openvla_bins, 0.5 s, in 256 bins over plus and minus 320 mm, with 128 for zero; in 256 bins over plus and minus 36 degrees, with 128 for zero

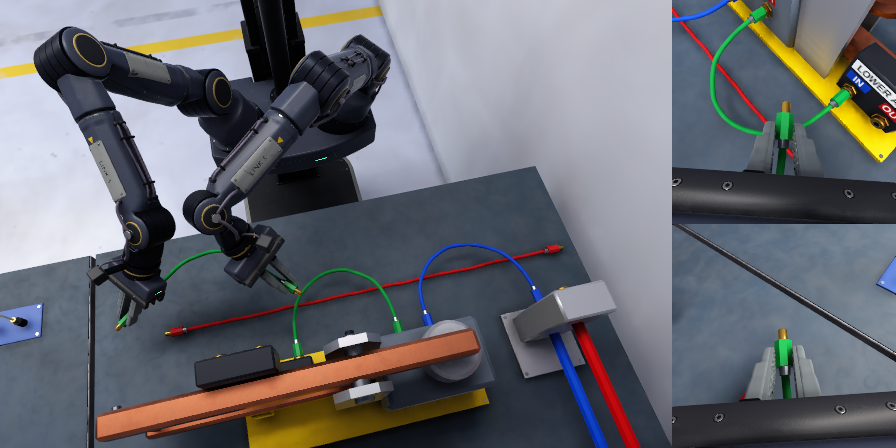R -425 186 900, -39 81 45, -81 -53 25, 16. L -102 118 886, 54 62 57, -53 78 -35, 16. Base. Camera 1005, -1 -42 -91

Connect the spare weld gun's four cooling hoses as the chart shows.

146 130 106 127 91 45 1 113 151 125 129 172 220 1 128 128 128
